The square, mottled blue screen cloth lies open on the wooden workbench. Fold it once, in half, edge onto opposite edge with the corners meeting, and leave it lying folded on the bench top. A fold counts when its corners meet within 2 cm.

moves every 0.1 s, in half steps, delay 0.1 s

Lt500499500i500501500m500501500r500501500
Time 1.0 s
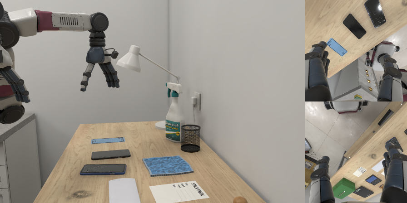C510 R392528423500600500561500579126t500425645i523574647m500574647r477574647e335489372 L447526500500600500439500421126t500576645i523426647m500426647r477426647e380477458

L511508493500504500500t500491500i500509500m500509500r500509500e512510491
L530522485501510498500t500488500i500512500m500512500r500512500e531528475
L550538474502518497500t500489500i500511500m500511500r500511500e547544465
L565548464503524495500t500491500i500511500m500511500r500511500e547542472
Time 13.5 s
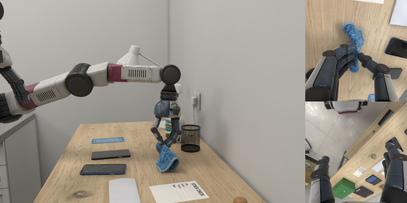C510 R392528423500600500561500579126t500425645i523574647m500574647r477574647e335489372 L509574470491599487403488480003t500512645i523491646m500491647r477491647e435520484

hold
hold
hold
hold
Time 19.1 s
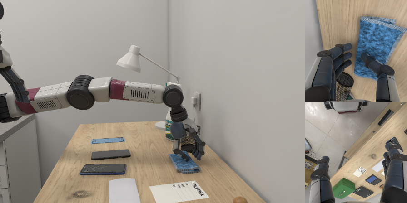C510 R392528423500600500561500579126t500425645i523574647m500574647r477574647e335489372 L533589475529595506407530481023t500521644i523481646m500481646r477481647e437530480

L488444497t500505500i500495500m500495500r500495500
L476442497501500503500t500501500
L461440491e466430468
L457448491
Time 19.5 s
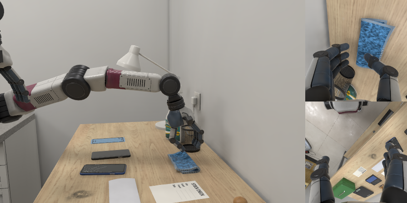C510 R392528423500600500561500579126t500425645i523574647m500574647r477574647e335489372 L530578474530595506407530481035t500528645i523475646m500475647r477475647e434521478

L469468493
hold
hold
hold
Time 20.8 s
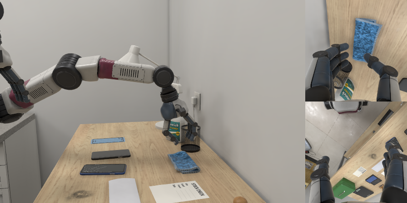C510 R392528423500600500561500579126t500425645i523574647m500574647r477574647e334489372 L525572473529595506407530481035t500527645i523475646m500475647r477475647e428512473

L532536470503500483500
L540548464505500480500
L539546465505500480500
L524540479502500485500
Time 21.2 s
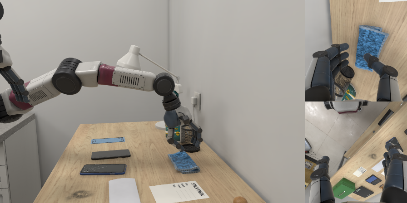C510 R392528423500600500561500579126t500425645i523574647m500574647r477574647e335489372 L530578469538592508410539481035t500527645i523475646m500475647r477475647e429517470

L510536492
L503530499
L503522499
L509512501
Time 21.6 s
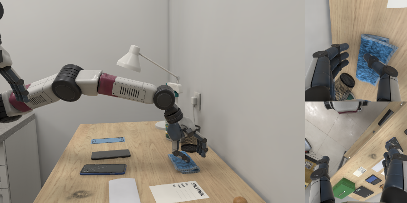C510 R392528423500600500561500579126t500425645i523574647m500574647r477574647e334489372 L534586466544589509412545482035t500527645i523475646m500475647r477475647e430521467

L515504502
L520500505
L518500506
L510500503
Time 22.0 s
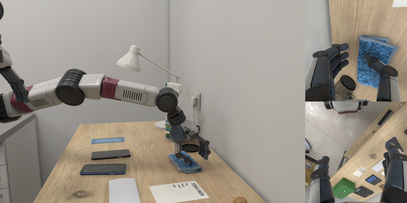C510 R392528423500600500561500579126t500425645i523574647m500574647r477574647e334489372 L536587466544589509412545482035t500527645i523475646m500475647r477475647e432526469

L504500500500500500500
hold
hold
hold
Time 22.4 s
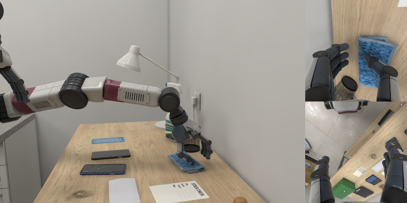C510 R392528423500600500561500579126t500425645i523574647m500574647r477574647e334489372 L538587467544590509412545482035t500527645i523475646m500475647r477475647e434528471

L493500500499500502500
L485502502499500506500
L475502504498500511500
L469504505498500515500
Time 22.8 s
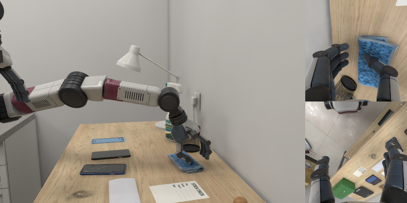C510 R392528423500600500561500579126t500425645i523574647m500574647r477574647e335489372 L536587467542590509412543481035t500527645i523475646m500475647r477475647e433527471

L465502505496500519500
L463504508496500519500
L463504508496500519500
L466500506497500517500t500505500i500495500m500495500r500495500
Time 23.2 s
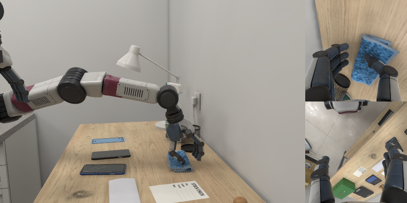C510 R392528423500600500561500579126t500425645i523574647m500574647r477574647e335489372 L529588468531595506407532481035t500527645i523475646m500475647r477475647e432523471

L479484504498500511500t500508500i500492500m500492500r500492500
L490466501t500504500i500496500m500496500r500496500
L487462495500506504500t500510500i500490500m500490500r500490500
L478468489502516508500t500513500i500488500m500488500r500488500
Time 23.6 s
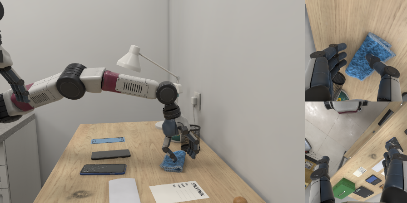C510 R392528423500600500561500579126t500425645i523574647m500574647r477574647e335489372 L524585469524597505405524480045t500532645i523469646m500469647r477469647e431519472

L468470483503524511500
L461466479503526514500
L463468480502524513500
L473476486501518510500
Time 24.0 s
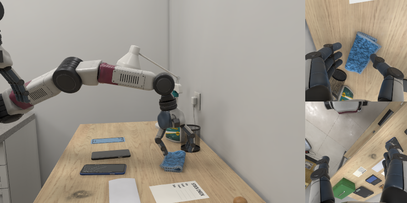C510 R392528423500600500561500579126t500425645i523574647m500574647r477574647e335489372 L518578466518598503402518495067t500543645i523458646m500458647r477458647e429514471

L485488494501510505500
hold
hold
hold
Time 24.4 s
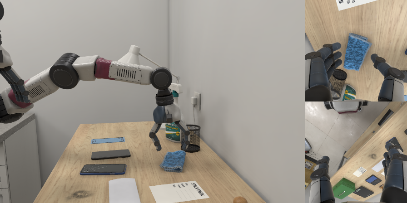C510 R392528423500600500561500579126t500425645i523574647m500574647r477574647e335489372 L514575464514599503401514504070t500545645i523457646m500458647r477458647e427511471

hold
L503522495499512506500t500502500i500497500m500497500r500497500
L504544489499522513500
L508558486497526517500
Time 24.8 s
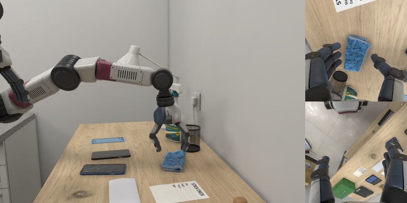C510 R392528423500600500561500579126t500425645i523574647m500574647r477574647e334489372 L514577463511599502401511509071t500545645i523456646m500456647r477456647e428513472

L507556488496524514500
L503546495498516508500
L501538498
L500530500499500502500
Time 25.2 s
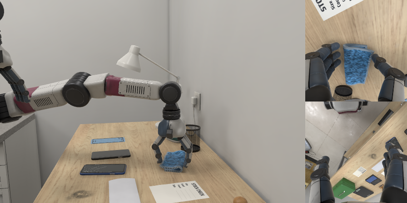C510 R392528423500600500561500579126t500425645i523574647m500574647r477574647e334489372 L515588461503600500403503523074t500546645i523455646m500455647r477455647e435527476

L500524500
L500514500
hold
Lt500501501
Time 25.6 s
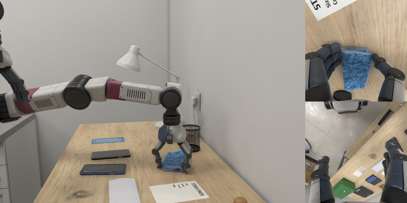C510 R392528423500600500561500579126t500425645i523574647m500574647r477574647e334489372 L515592461502600499403502523074t500546644i523455646m500455647r477455647e436530476

Lt500495501i500504500m500504500r500504500
Li500505500m500505500
Lt500495500i500505500m500505500r500505500
Lt500495500i500505500m500505500r500505500
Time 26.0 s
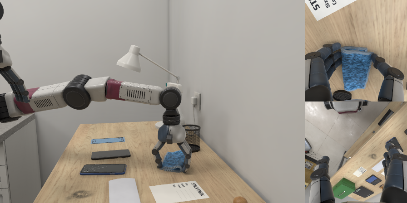C510 R392528423500600500561500579126t500425645i523574647m500574647r477574647e335489372 L515592461502600499403502523068t500544645i523458646m500458647r477458647e436530476

Lt500494500i500503500m500503500r500503500
Lt500482497i500509499m500509499r500509499
Lt500470493i500515498m500515498r500515498
Li500515498m500515498r500515498
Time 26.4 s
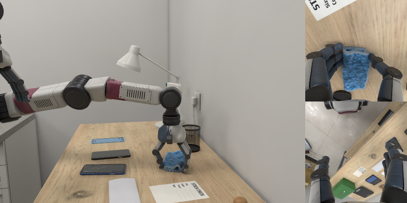C510 R392528423500600500561500579126t500425645i523574647m500574647r477574647e335489372 L515592461502600499403502523052t500534644i523465646m500465646r477464646e436530476

Lt500484497i500512499m500512499r500511499
Lt500497501r500507500
Lt500503503i500504501
Lt500504503m500502501
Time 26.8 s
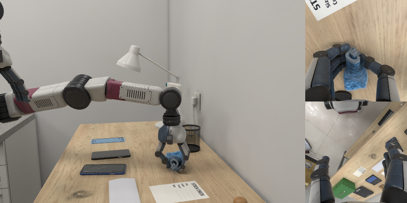C510 R392528423500600500561500579126t500425645i523574647m500574647r477574647e334489372 L515592461502600499403502523019t500515641i523479645m500479645r477478645e436529476

Lt500504502
Lt500502502
Lt500501501i500501500m500501500r500501500
L507496500499500497500t500504501i500498501m500498501r500498501
L514492497500500493500t500513501i500489501m500489501r500489501
L516492496499500490500t500520502i500482501m500482501r500483501
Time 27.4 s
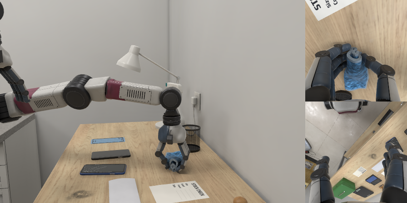C510 R392528423500600500561500579126t500425645i523574647m500574647r477574647e334489372 L516592461503600499403503523022t500520644i523480646m500480646r477479646e436530476

L515494495499500490500t500519501i500483500m500483500r500484500
L513496498498500492500i500489500
L511498497r500495500
L508498498498500496500
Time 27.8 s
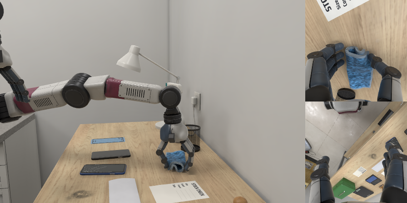C510 R392528423500600500561500579126t500425645i523574647m500574647r477574647e334489372 L519591460509600498403510523058t500538645i523462647m500462647r477463646e435528475

L507500500499500495500
L505498499
L505498499499500497500
L507498500499500497500
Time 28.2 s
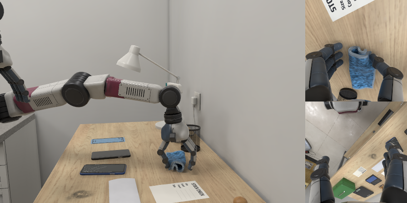C510 R392528423500600500561500579126t500425645i523574647m500574647r477574647e334489372 L520590460512599497403513522063t500541645i523461647m500460646r477461646e435527475

L505500499499500497500
L503498499499500497500
hold
L500500500
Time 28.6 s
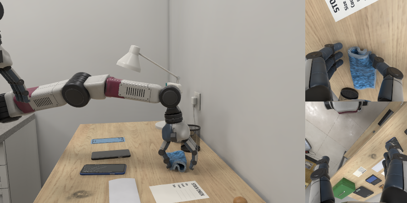C510 R392528423500600500561500579126t500425645i523574647m500574647r477574647e334489372 L521590460514599497404514522063t500541645i523461647m500460646r477461647e435527475

hold
hold
L497486501
L495470501499500497500
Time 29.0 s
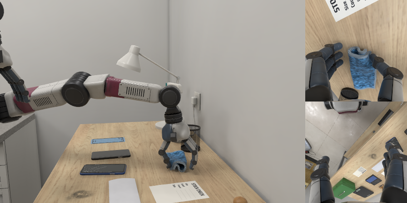C510 R392528423500600500561500579126t500425645i523574647m500574647r477574647e334489372 L521590460514599497404515522063t500541645i523461647m500460646r477461647e435527475

L499456502499500495500
L509450501498500492500
L525456501498500485500
L538466499496500479500
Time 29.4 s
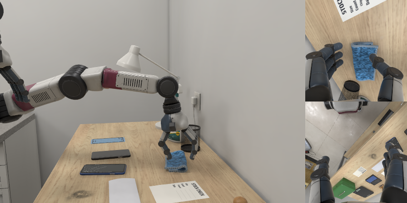C510 R392528423500600500561500579126t500425645i523574647m500574647r477574647e334489372 L522580460519598495404520522063t500541645i523461647m500460646r477461647e433521475

L539480497494500478500
L537490496494500478500e495492492
L523498497498500485500
L508500498
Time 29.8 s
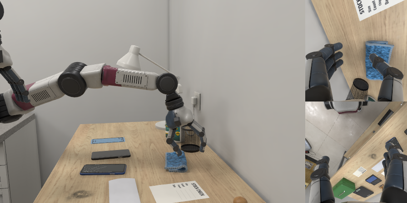C510 R392528423500600500561500579126t500425645i523574647m500574647r477574647e334489372 L530577459533594492409534521063t500541645i523461647m500460646r477461647e432519475

hold
hold
L500502500
hold
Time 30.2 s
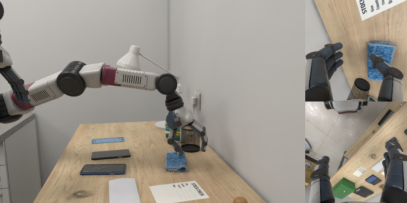C510 R392528423500600500561500579126t500425645i523574647m500574647r477574647e335489372 L531577459535593492409536521063t500541645i523461647m500460646r477461647e432518474

hold
L500502500
hold
L501502498
hold
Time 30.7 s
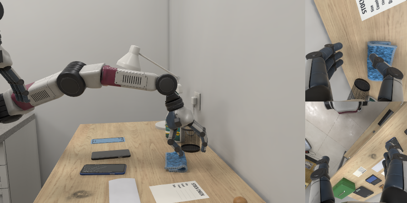C510 R392528423500600500561500579126t500425645i523574647m500574647r477574647e335489372 L531577459535593492409536521063t500541645i523461647m500460646r477461647e432518474

hold
hold
L489506498499496502500t500492500i500508500m500508500r500508500
L478512494499492502500t500488500i500512500m500512500r500512500
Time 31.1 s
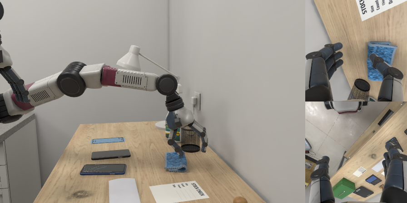C510 R392528423500600500561500579126t500425645i523574647m500574647r477574647e335489372 L531577459535593492409536521063t500541645i523461647m500460646r477461647e432518474

L467518489501488503500t500488500i500512500m500512500r500512500
L461520488501484503500t500488500i500512500m500512500r500512500
L459524487501482503500t500488500i500512500m500512500r500512500
L461524488501484503500t500497500i500502500m500502500r500502500
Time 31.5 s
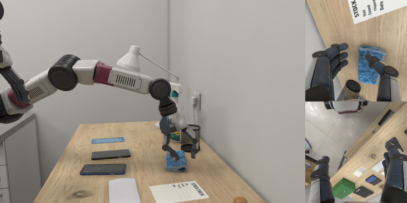C510 R392528423500600500561500579126t500425645i523574647m500574647r477574647e335489372 L524581457534594495407534512036t500528645i523475647m500475647r477475647e427512469

L466520491501486503500t500487496i500507498m500506498r500506498
L474514494502490501500t500495500i500504500m500504500r500504500
L486508496t500489497i500507499m500506499r500506499
Lt500501502i500501501m500501501r500501501
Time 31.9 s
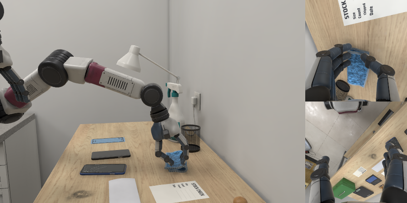C510 R392528423500600500561500579126t500425645i523574647m500574647r477574647e335489372 L517585455533594499406533504020t500519644i523482646m500481646r477481646e422508463

L500500500499500502500t500495498i500503499m500503499r500503499
Lt500503502i500499501m500500501r500500501
Lt500502501
hold
hold
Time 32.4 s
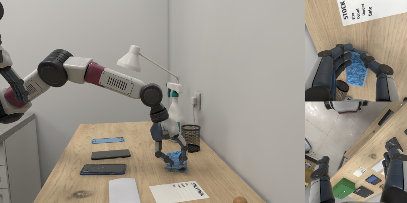C510 R392528423500600500561500579126t500425645i523574647m500574647r477574647e335489372 L517585455533594498406533504018t500518645i523482647m500482647r477483647e422508463

hold
hold
L502498501
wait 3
L503516499500500496500
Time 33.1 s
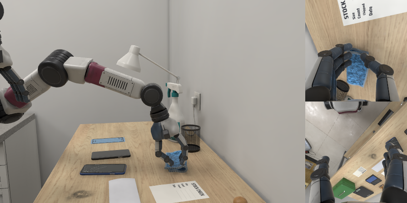C510 R392528423500600500561500579126t500425645i523574647m500574647r477574647e335489372 L517585455533595498406533504019t500519645i523482647m500482647r477483647e422508463

L505530499500500493500
L504532498
L501522498
L498512499
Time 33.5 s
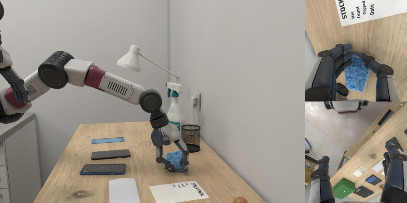C510 R392528423500600500561500579126t500425645i523574647m500574647r477574647e335489372 L518590455536593498407536504019t500519645i523482647m500482647r477483647e422510462

hold
Lt500502501
Lt500503501
hold
L503504499501500503500t500507502i500498500m500498500r500497500
L507504500500500507500t500508502
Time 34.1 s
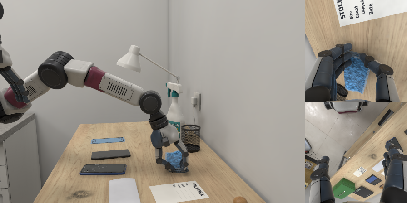C510 R392528423500600500561500579126t500425645i523574647m500574647r477574647e335489372 L518591455536593498407536504017t500517644i523482647m500482647r477483647e422510462

L510504499501500510500t500511502i500495500m500495500r500495500
L509504501500500512500t500511502
L507506500499500509500t500513501i500495500m500495500r500495500
L507506500499500509500t500513501
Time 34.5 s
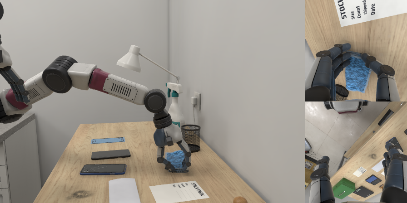C510 R392528423500600500561500579126t500425645i523574647m500574647r477574647e335489372 L519590455530595499405530504025t500522645i523479647m500479647r477479647e425514464

L504506500500500507500t500512501
Lt500511501
hold
hold
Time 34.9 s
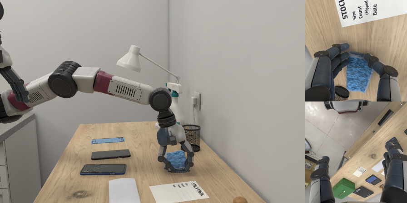C510 R392528423500600500561500579126t500425645i523574647m500574647r477574647e335489372 L520590455526597499403526504034t500528644i523476647m500476647r477475647e428518466

hold
L498496499499498497500t500506502
L494488499500498496500t500501502i500503500m500503500r500503500
L489484496500500496500t500497501
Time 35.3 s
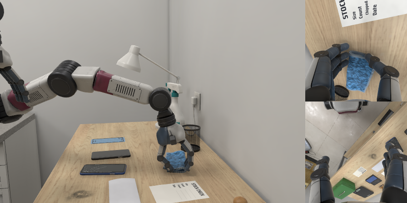C510 R392528423500600500561500579126t500425645i523574647m500574647r477574647e335490372 L520590455526596499404526503038t500531645i523475647m500475647r477475647e428517466

L484484495t500494500
L489490496t500493499
Lt500496498i500503499m500503499r500503499
L498502499t500492497i500506498m500506498r500506498
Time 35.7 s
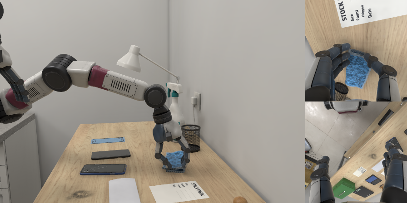C510 R392528423500600500561500579126t500425645i523574647m500574647r477574647e335489372 L517587454528596499404528504030t500526645i523478647m500478647r477478647e424512464

Lt500498500i500500499m500500499r500500499
Lm500498501r500498501
Li500497501m500497501r500497501
hold
hold
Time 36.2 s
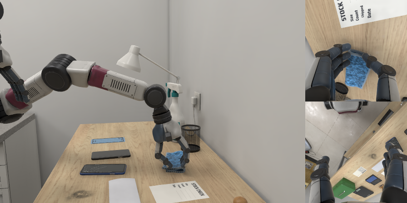C510 R392528423500600500561500579126t500425645i523574647m500574647r477574647e334489372 L517587454528596499404528504027t500523645i523479646m500479647r477479647e424512464

L499512502499500502500
L498522503
L498524503501500503500
L499518502
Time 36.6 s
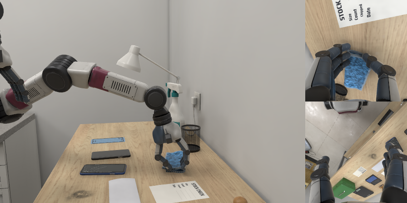C510 R392528423500600500561500579126t500425645i523574647m500574647r477574647e334489372 L517589454527596499404527504027t500524645i523479647m500479647r477479647e425513464

hold
hold
hold
L504506500500500507500
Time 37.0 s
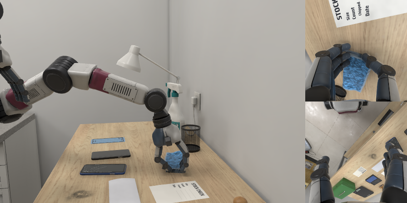C510 R392528423500600500561500579126t500425645i523574647m500574647r477574647e335489372 L517591455526596499404526504025t500522644i523479647m500479647r477479647e425514464

L507506500499500513500t500505501i500497500m500497500r500497500
L507504500499500513500t500506501
L507504500501500510500t500508501i500496500m500496500r500496500
L507504500500500507500t500509501i500497500m500496500r500497500
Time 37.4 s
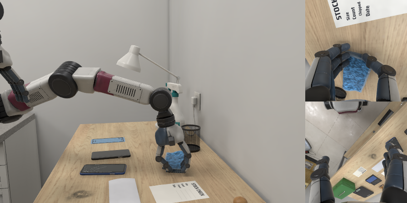C510 R392528423500600500561500579126t500425645i523574647m500574647r477574647e335489371 L517591454519598499402519504028t500523644i523477647m500477647r477477647e429519466

L509504501500500507500t500510501i500497500m500496500r500496500
L506504501499500506500t500510501i500497500m500496500r500496500
L506504501500500504500t500509501i500497500
Lm500499500
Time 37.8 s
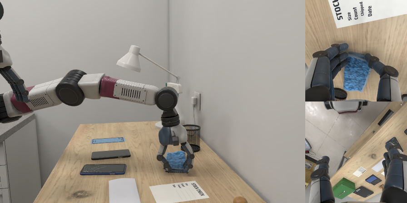C510 R392528423500600500561500579126t500425645i523574647m500574647r477574647e335489372 L519591454514599499401514504039t500529645i523473647m500473647r477473647e433526470

hold
hold
Lt500504501
Lt500503501
L500494500500500496500t500502501
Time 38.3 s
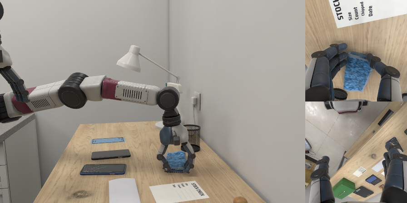C510 R392528423500600500561500579126t500425645i523574647m500574647r477574647e335489372 L519591454513599499401513504044t500533645i523471647m500472647r477471647e434528471

L496478500499500486500
L482464510498500476500t500501501
L463460527499500471500t500498500
L450476540500500469500t500496499e421390472
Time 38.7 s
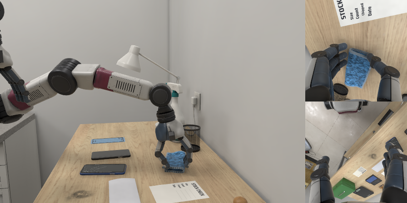C510 R392528423500600500561500579126t500425645i523574647m500574647r477574647e335489372 L517586456525597498403525504045t500535646i523471647m500472647r477471647e427515467

Re502500501 L446500547501500470500e428410488
L455510541502498478500e450436503
L475508522e477472503
Lt500499500
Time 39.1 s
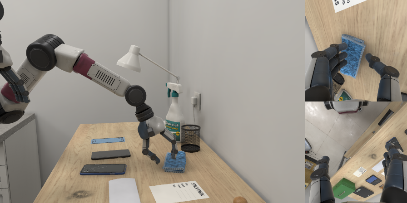C510 R392528423500600500561500579126t500425645i523574647m500574647r477574647e335489372 L508584464542590498410543503042t500531645i523471647m500472647r477471647e413495465

hold
hold
hold
hold
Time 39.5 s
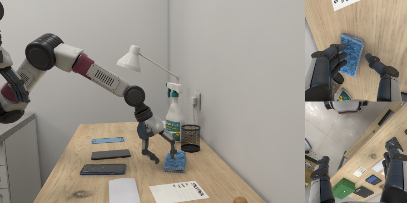C510 R392528423500600500561500579126t500425645i523574647m500574647r477574647e334489372 L508585464542591498409542503041t500531645i523471647m500472647r477471647e413495464

L493476500t500508500i500492500m500491500r500492500
L486452503t500504500i500496500m500496500r500496500
L470434515t500511500i500489500m500488500r500489500
L456432527t500515500i500485500m500486500r500485500
